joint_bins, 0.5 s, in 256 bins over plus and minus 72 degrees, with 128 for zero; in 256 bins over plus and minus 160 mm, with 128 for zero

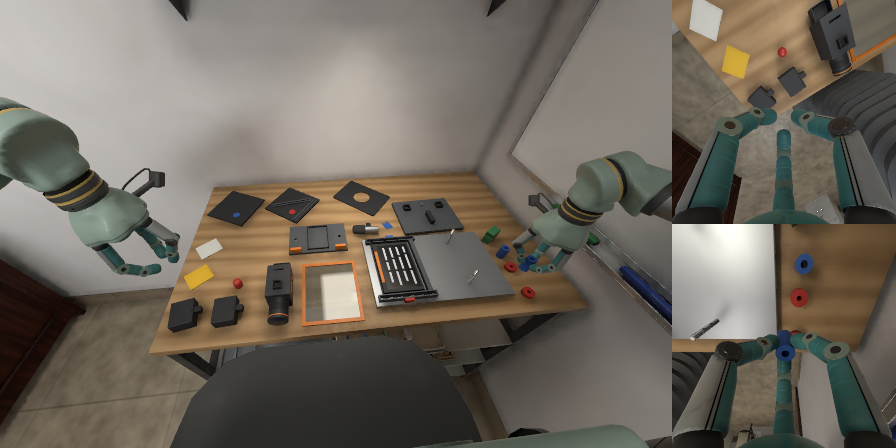R joints 86 81 -91 100 -123 102 -73, 402 -508 881, 0 0 -100, -50 -87 0, 16, tips 0 -15 146, 14 8 147, -14 8 146. L joints 104 65 -92 120 -108 106 -68, 403 284 998, 0 -18 -98, 0 -98 18, 20, tips 0 18 147, 16 -9 147, -15 -9 147. Torso joints 329. Base. Head -6 46. Camera 105 -9 1365, 69 -7 -72, -10 -100 0

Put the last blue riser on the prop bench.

118 126 126 122 132 112 131 2 128 128 128 128 128 128 128 128 128 128 128 128 128 128 128 128 35 128 128 128 128 128 128 128 128 128 128 128 128 128 128 128
